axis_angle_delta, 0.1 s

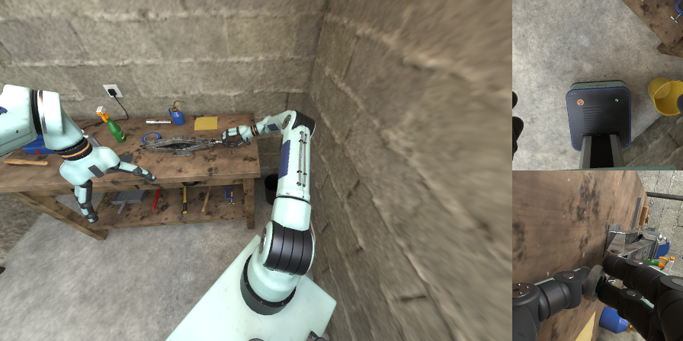R 690 -553 62, 67 65 -37, 19 33 92, 3, tips 0 -13 176, 15 14 179, -15 10 177. L 532 -16 270, 0 0 -100, 0 -100 0, 152, tips 0 92 177, 15 -91 178, -15 -91 178. Camera 21 -59 725, 43 -50 -75, -76 -65 0

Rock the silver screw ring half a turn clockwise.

right position: 0.0 0.0 -0.2; rotation: 0.56 0.76 -0.32 9.2; gripper: 0.0; thumb: 0.0 2.3 -1.2; index: 0.0 -2.5 -1.2; middle: 0.0 -1.1 -0.3
left position: 0.0 0.0 0.0
